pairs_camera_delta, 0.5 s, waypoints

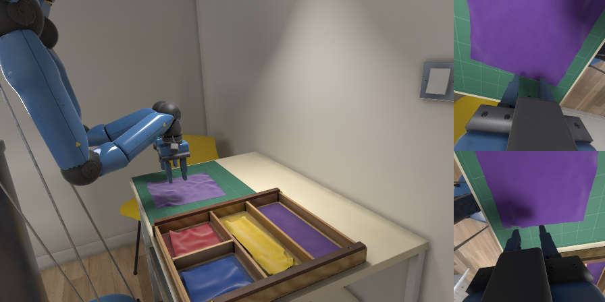R -172 92 1061, 6 95 30, 92 -18 36, 40. L -234 57 1246, 7 95 31, -87 21 -46, 40. Base. Camera 1286, -7 -95 -31

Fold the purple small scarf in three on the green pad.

R: position x=+0 y=+0 z=+0 | L: position x=-15 y=-1 z=-5 rotation rx=+0.4 ry=+7.7 rz=+2.7 | base forward=+0 left=+0 turn_left=+0.0
